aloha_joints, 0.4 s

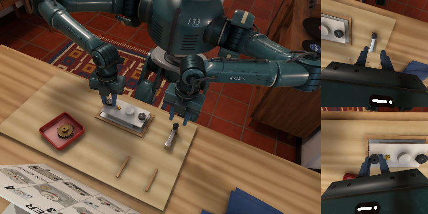R joints 103 37 -101 113 -82 83 -119, 401 -120 64, 0 0 -100, -24 97 0, 25. L joints 115 40 -104 112 108 -86 69, 406 141 131, 0 0 -100, 0 100 0, 35. Torso joints 360. Base. Camera 875 207 737, -62 -17 -77, -39 91 11
[2.001, 0.698, -1.808, 1.948, 1.891, -1.496, 1.200, 0.32, 1.793, 0.653, -1.771, 1.979, -1.433, 1.444, -2.080, 0.22, 0.360, 0.000, 0.000, 0.000]

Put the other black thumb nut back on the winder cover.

[2.002, 0.699, -1.808, 1.947, 1.892, -1.497, 1.198, 0.32, 1.826, 0.644, -1.813, 1.981, -1.417, 1.413, -1.297, 0.00, 0.359, 0.000, 0.000, 0.000]
